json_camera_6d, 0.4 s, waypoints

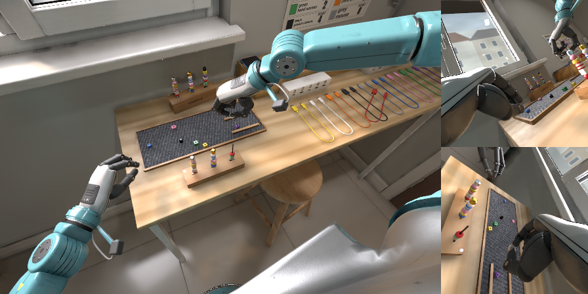R 30 -86 583, 3 48 88, -98 -15 12, 3, tips 18 33 106, 19 59 108, 6 44 65. L -222 56 540, 32 -24 92, 0 97 26, 2, tips 15 -38 124, 21 -55 125, 4 -56 125. Base. Camera 521, 0 -60 -80
{"right": {"position": [0.030, -0.086, 0.583], "rotation": [-0.187, 0.865, -0.465, -0.982, -0.150, 0.116], "gripper": 0.003, "thumb": [0.018, 0.033, 0.106], "index": [0.019, 0.059, 0.108], "middle": [0.006, 0.044, 0.065]}, "left": {"position": [-0.222, 0.056, 0.540], "rotation": [0.949, 0.081, -0.306, 0.001, 0.966, 0.257], "gripper": 0.002, "thumb": [0.015, -0.038, 0.124], "index": [0.021, -0.055, 0.125], "middle": [0.004, -0.056, 0.125]}, "base": [0.000, 0.000, 0.000]}

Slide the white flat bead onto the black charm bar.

{"right": {"position": [0.028, -0.045, 0.543], "rotation": [-0.346, 0.825, -0.447, -0.937, -0.276, 0.216], "gripper": 0.000, "thumb": [0.018, 0.036, 0.105], "index": [0.019, 0.056, 0.106], "middle": [0.006, 0.044, 0.066]}, "left": {"position": [-0.222, 0.056, 0.540], "rotation": [0.949, 0.080, -0.306, 0.001, 0.966, 0.257], "gripper": 0.002, "thumb": [0.015, -0.038, 0.124], "index": [0.021, -0.056, 0.125], "middle": [0.004, -0.056, 0.125]}, "base": [0.000, 0.000, 0.000]}
